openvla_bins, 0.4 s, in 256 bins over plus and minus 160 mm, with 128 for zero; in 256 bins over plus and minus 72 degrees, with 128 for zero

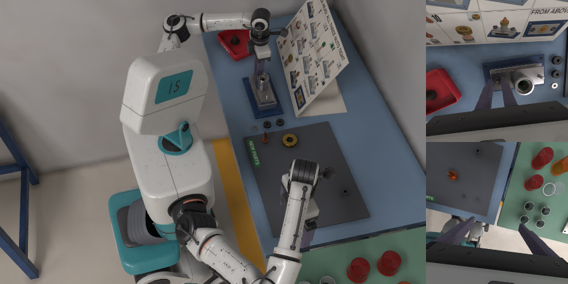R 228 224 1376, 4 59 81, 32 76 -57, 128. L 174 -263 1877, 4 59 81, 20 79 -58, 22. Base. Camera 1425, -4 -59 -81

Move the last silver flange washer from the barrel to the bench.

128 128 128 128 128 128 255 127 118 115 128 128 128 27 128 128 128
